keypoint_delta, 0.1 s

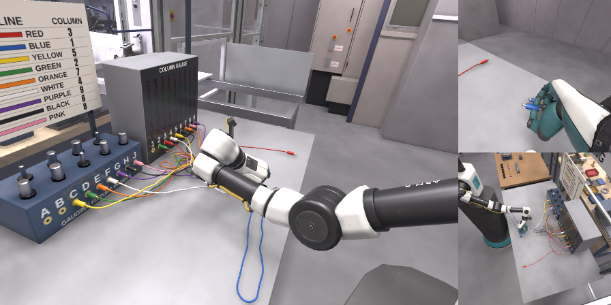R 114 469 686, 7 87 49, 99 0 -14, 1, tips 18 34 106, 19 57 107, 7 44 66, -10 40 58, -21 40 53. Base. Camera 515, 4 48 87, 100 -8 0

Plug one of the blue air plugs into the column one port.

R499499500505500500496500501t500505498i500496498m500500498r500501498l500501499 B500500500
